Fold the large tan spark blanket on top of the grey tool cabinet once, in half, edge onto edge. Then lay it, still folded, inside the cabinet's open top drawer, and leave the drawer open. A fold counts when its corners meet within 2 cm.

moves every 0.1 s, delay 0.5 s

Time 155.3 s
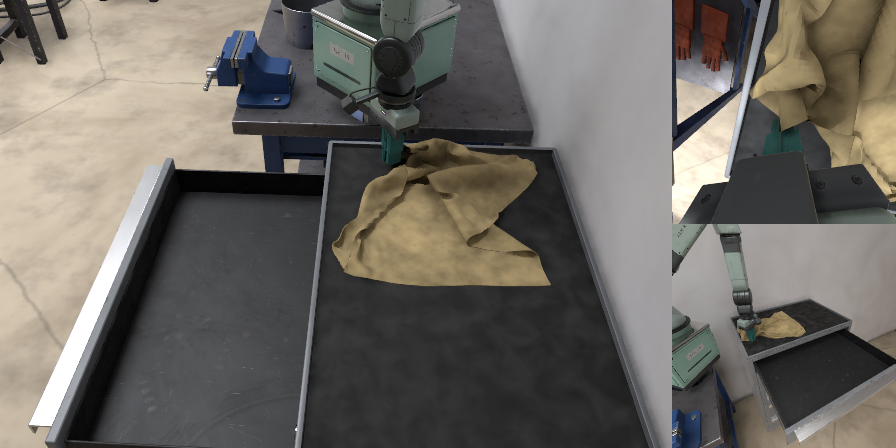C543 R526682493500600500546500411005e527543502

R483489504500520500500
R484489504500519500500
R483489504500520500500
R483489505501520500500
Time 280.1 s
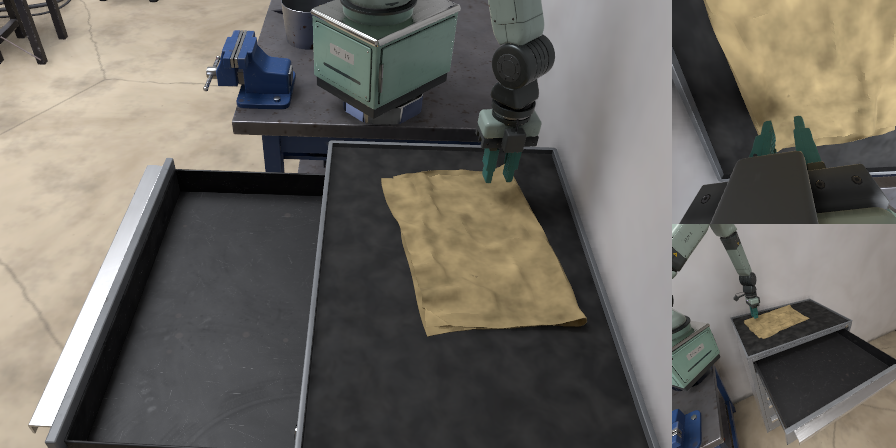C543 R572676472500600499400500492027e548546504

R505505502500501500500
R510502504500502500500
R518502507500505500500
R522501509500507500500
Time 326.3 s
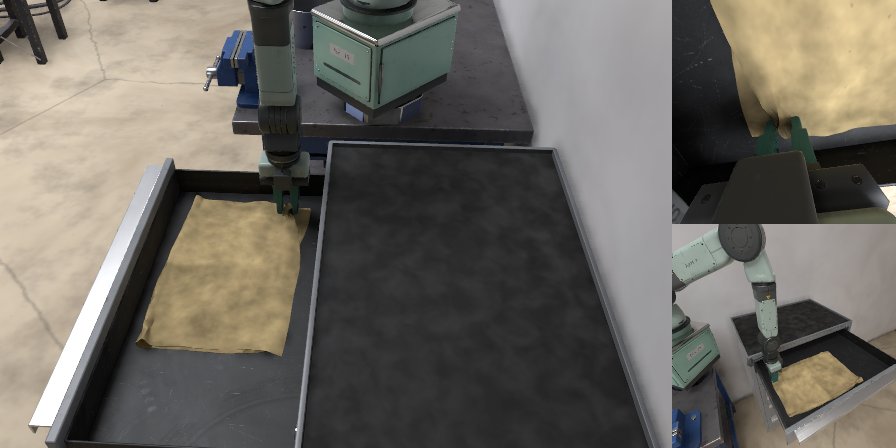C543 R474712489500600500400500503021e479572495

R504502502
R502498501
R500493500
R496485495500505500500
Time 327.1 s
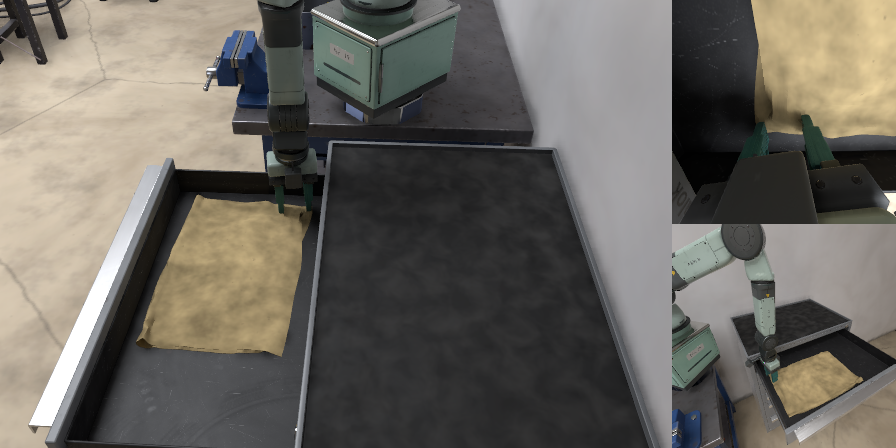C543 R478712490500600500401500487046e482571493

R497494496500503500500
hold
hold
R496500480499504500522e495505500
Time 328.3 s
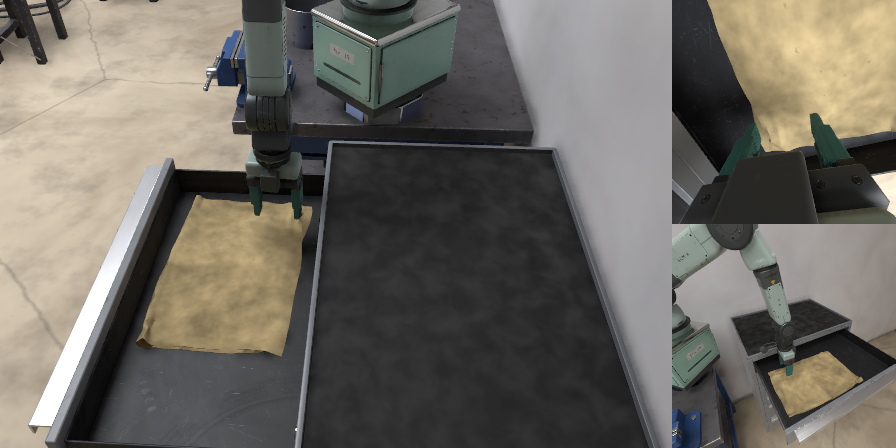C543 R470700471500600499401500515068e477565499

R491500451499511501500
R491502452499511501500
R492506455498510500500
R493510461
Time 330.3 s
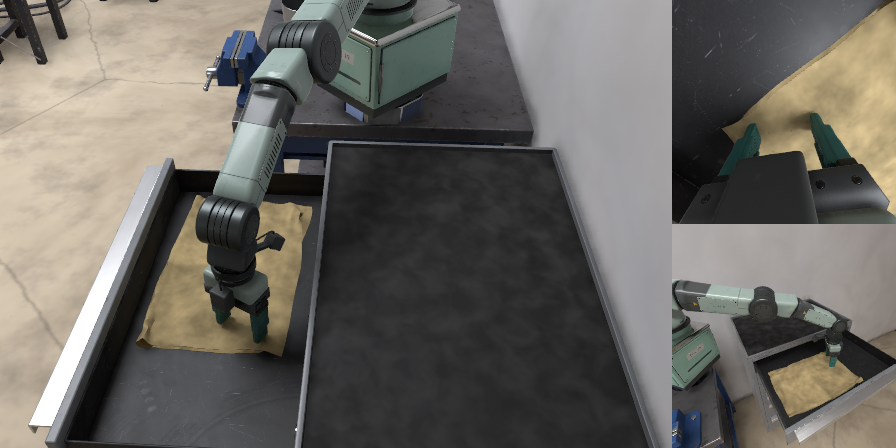C543 R460710411498600496414501551068e487621485

hold
R500501500500500500460
R498501501500500500490
R496501503500500500490
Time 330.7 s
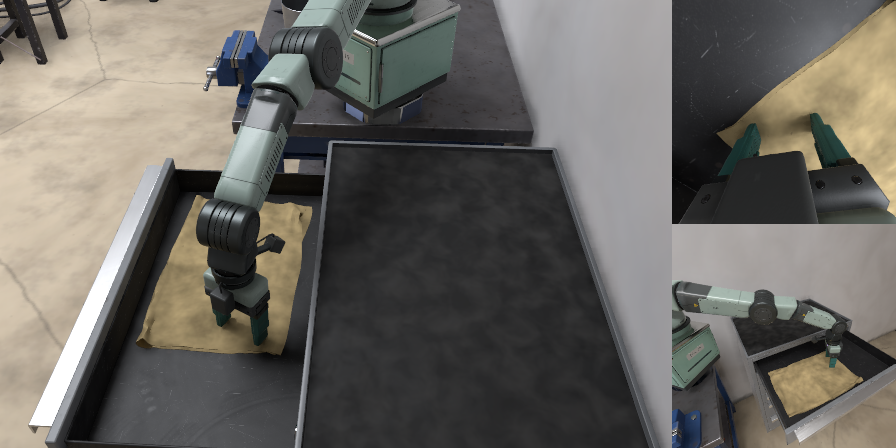C543 R460712411498600496414501551068e487624486

R493501505500500500490
R491501506500500500490
R490501506500500500490
R490501506500500500490
R492501505500500500490
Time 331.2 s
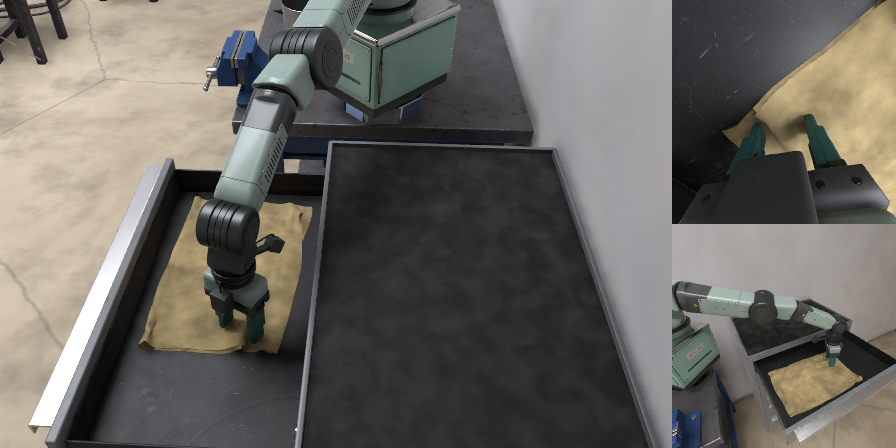C543 R459712412498600496414500551054e487624486

R494501503500500500490
R497501501500500500490
R499501501500500500490
R500501500500500500497
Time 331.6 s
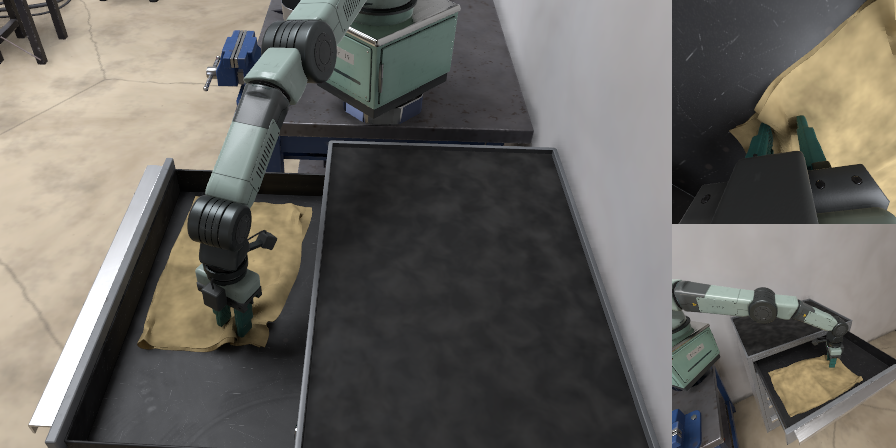C543 R456712414498600496414500551033e485621486

hold
hold
R502501499500500501540
R505501498500500501540
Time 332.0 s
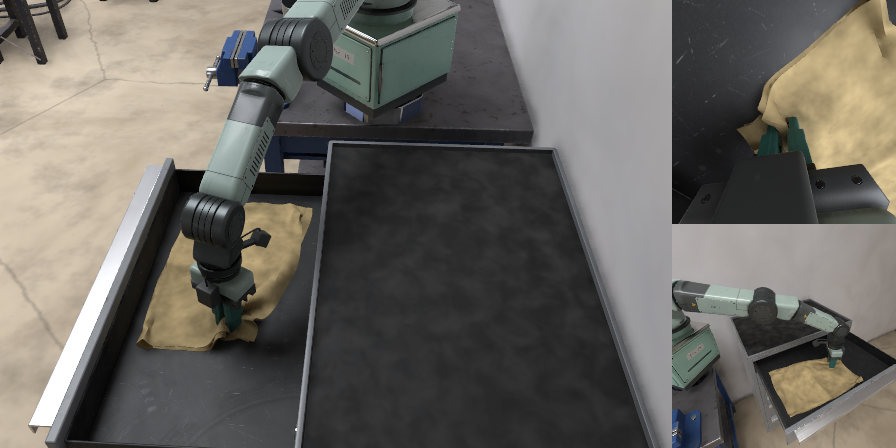C543 R453712415498600497414500551014e483621487

R508501495500500500540
R510501494500500500540
R511501494499500500530
R510501494
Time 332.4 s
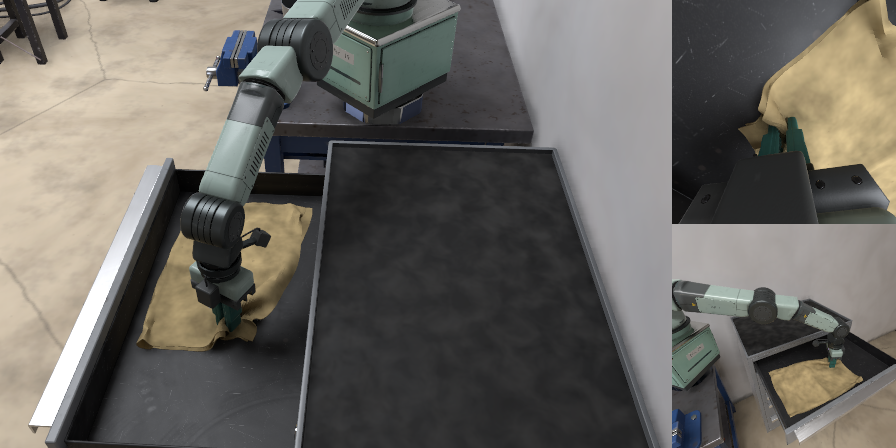C543 R453712415498600497414500551012e483621487

R508501495
R506500496
R503496499
R500490502
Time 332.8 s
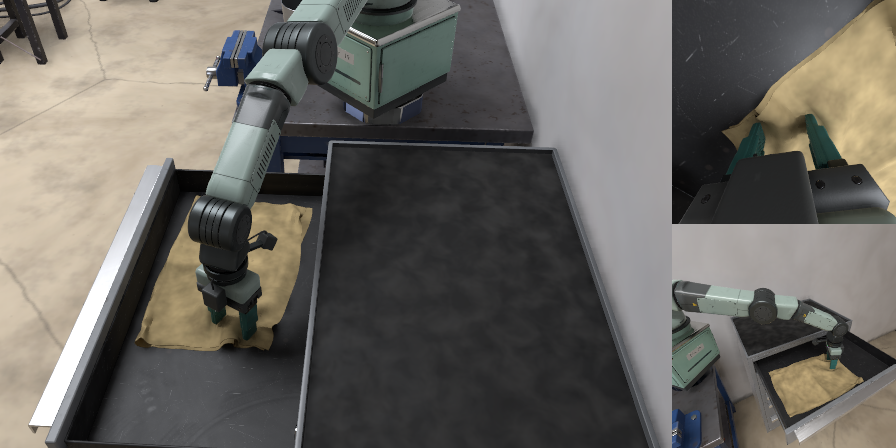C543 R457712413498600497414500551063e485622486

R498480507501500500500
R496474513501500499500
R496470517501500499500
R496472518
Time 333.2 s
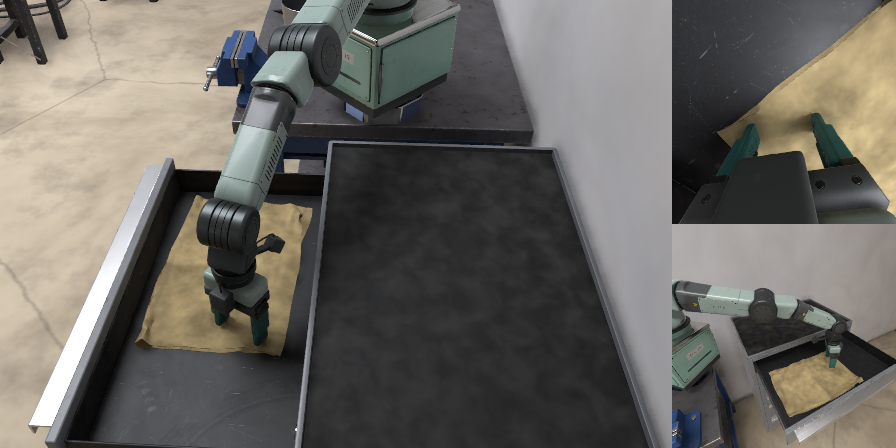C543 R459712412498600496414500551071e487623485

R498482511
hold
R500499501
hold
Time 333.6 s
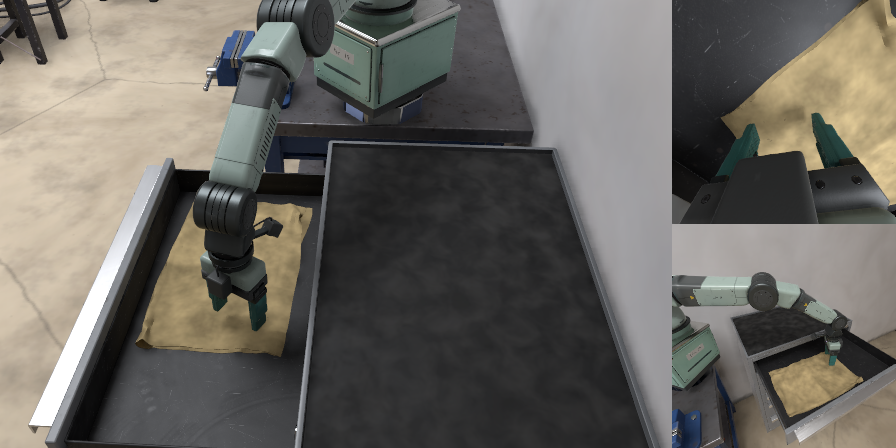C543 R458704415498600497414500551071e484609485

hold
R502480504501497500523
R504460509501494499500
R505447510501493499500e496451513
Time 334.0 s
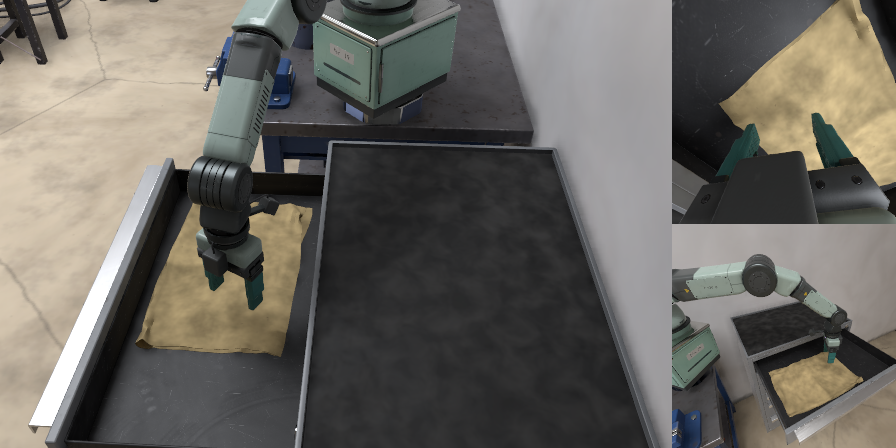C543 R458697419499600497414500551071e481596487

R507448512502493499500
R513449514502492499500
R518451518501492499500
R526458521501492500500
R533462523501491500500
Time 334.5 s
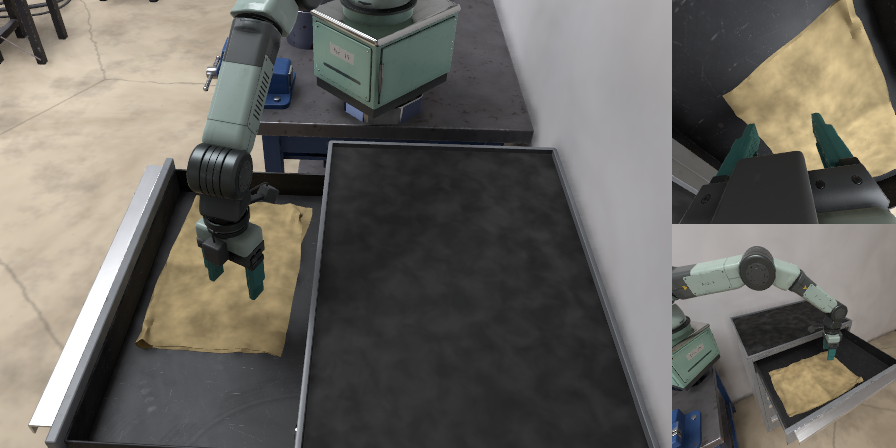C543 R458692420499600498413500549071e481588488

R539464526501490500500
R540466527500491500500
R540468527500491499500
R541468527501491499500e517465527
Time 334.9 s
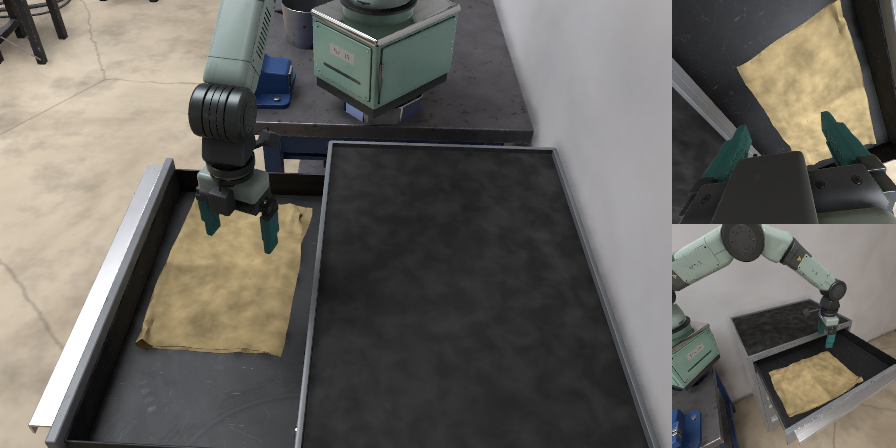C543 R463669427500600500407500538094e481568495

R540469527501491500500e517468527
R541469527500491500500
R542468527500491500500
R538471524501492499500
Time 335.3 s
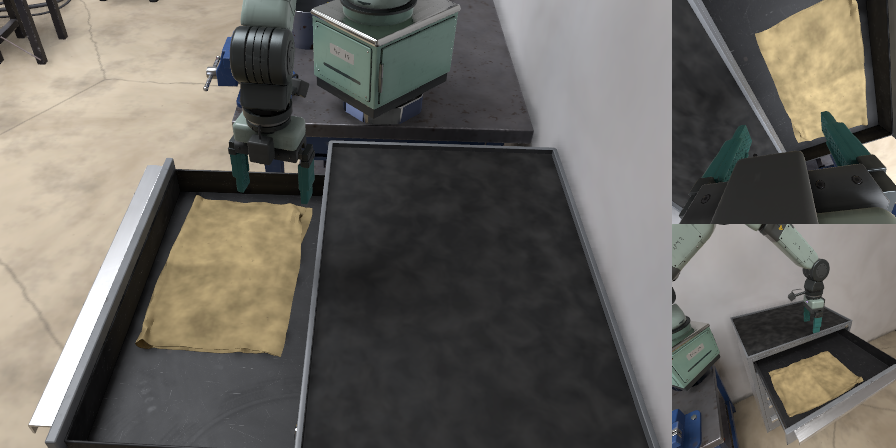C543 R477654437500600500403500525094e489549504

R525482515501494499500
R509494506
hold
hold
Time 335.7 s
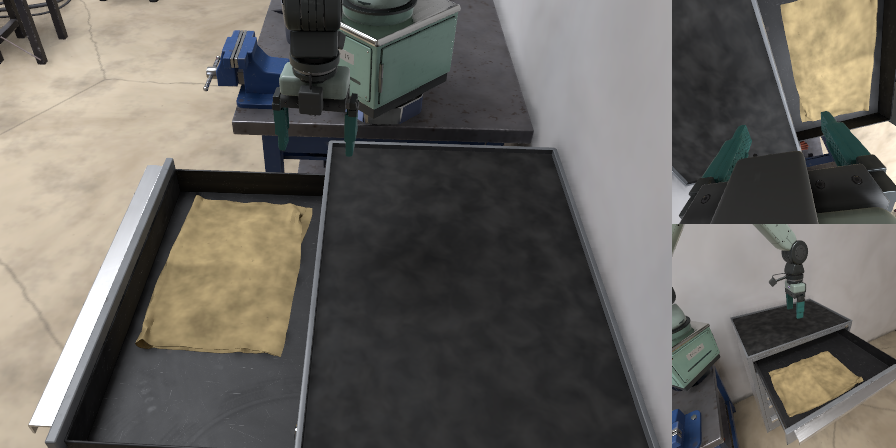C543 R494641449500600499401500513094e497534516

hold
hold
hold
hold
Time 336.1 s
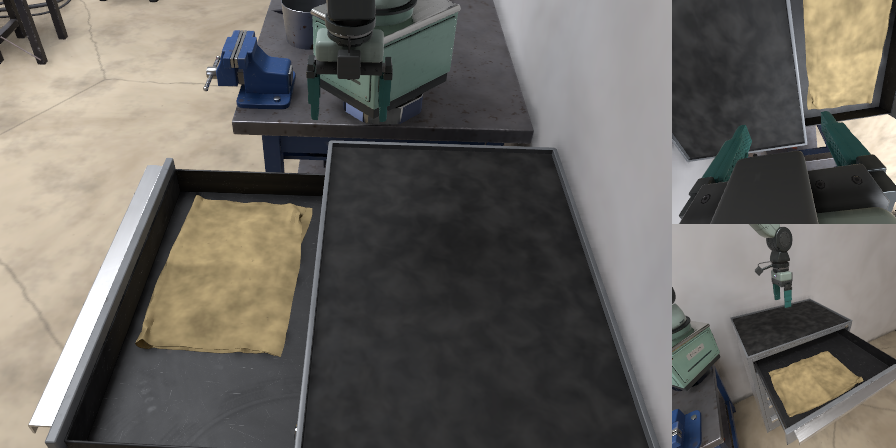C543 R505633456500600500400500504094e502528523

hold
hold
hold
hold
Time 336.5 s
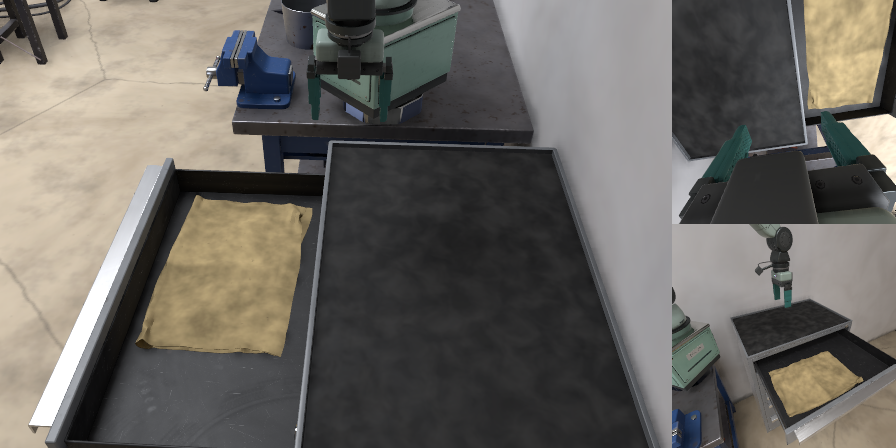C543 R505633456500600500400500504094e502528523

hold
hold
hold
hold
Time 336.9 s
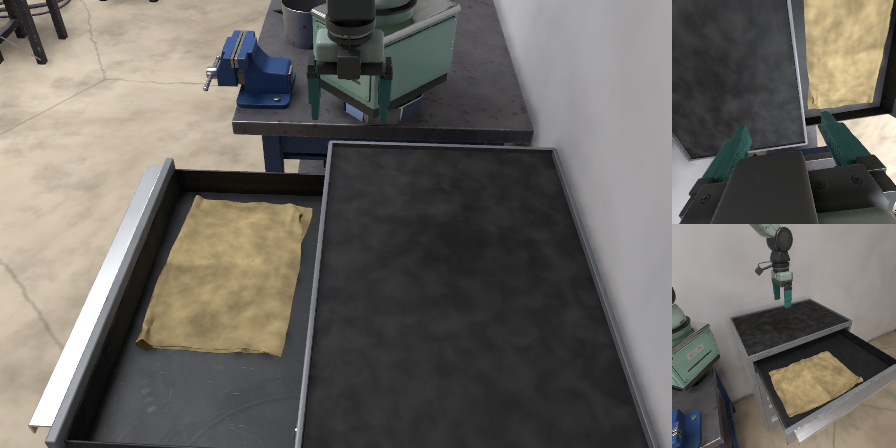C543 R505633456500600500400500504094e502528523

done
